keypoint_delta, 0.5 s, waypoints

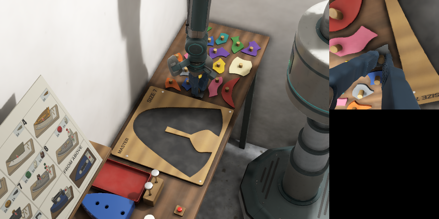R 59 1318 1147, 0 100 0, -85 0 -53, 13. Camera 1336, -4 78 63, 100 5 0

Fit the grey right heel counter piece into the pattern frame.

R500489500497501497504501502
